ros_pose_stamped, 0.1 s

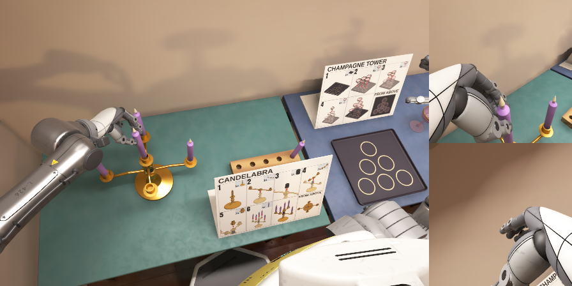R 316 -593 558, 86 50 -11, 51 -80 30, 104, tips 9 -10 133, 25 112 135, 7 113 135, -11 113 131. L 602 133 403, -24 -40 -89, -82 58 -4, 14, tips 16 -33 134, 25 -64 135, 7 -63 135, -11 -47 60. Base. Camera 185 171 1123, 36 -28 -89, -50 -86 7
right_pose: {position: {x: 0.3165, y: -0.5929, z: 0.5584}, orientation: {x: -0.681, y: -0.305, z: -0.661, w: 0.075}}
right_gripper: {position: 0.1037}
right_thumb: {thumb_x: 0.0088, thumb_y: -0.0099, thumb_z: 0.1331}
right_index: {index_x: 0.0249, index_y: 0.1122, index_z: 0.1349}
right_middle: {middle_x: 0.0065, middle_y: 0.1127, middle_z: 0.1353}
right_ring: {ring_x: -0.0114, ring_y: 0.1131, ring_z: 0.1313}
left_pose: {position: {x: 0.6016, y: 0.1333, z: 0.4033}, orientation: {x: 0.443, y: -0.865, z: 0.126, w: 0.202}}
left_gripper: {position: 0.0137}
left_thumb: {thumb_x: 0.0157, thumb_y: -0.0332, thumb_z: 0.1343}
left_index: {index_x: 0.0254, index_y: -0.0636, index_z: 0.1354}
left_middle: {middle_x: 0.0070, middle_y: -0.0626, middle_z: 0.1350}
left_ring: {ring_x: -0.0112, ring_y: -0.0465, ring_z: 0.0601}
base: {forward: 0.0000, left: 0.0000, turn_left: 0.000}

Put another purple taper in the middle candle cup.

right_pose: {position: {x: 0.3164, y: -0.5928, z: 0.5583}, orientation: {x: -0.681, y: -0.305, z: -0.661, w: 0.074}}
left_pose: {position: {x: 0.6012, y: 0.1332, z: 0.4016}, orientation: {x: 0.443, y: -0.865, z: 0.125, w: 0.202}}
left_gripper: {position: 0.0000}
left_thumb: {thumb_x: 0.0147, thumb_y: -0.0462, thumb_z: 0.1312}
left_index: {index_x: 0.0245, index_y: -0.0591, index_z: 0.1334}
left_middle: {middle_x: 0.0064, middle_y: -0.0540, middle_z: 0.1311}
left_ring: {ring_x: -0.0112, ring_y: -0.0459, ring_z: 0.0603}
base: {forward: 0.0002, left: 0.0001, turn_left: 0.000}
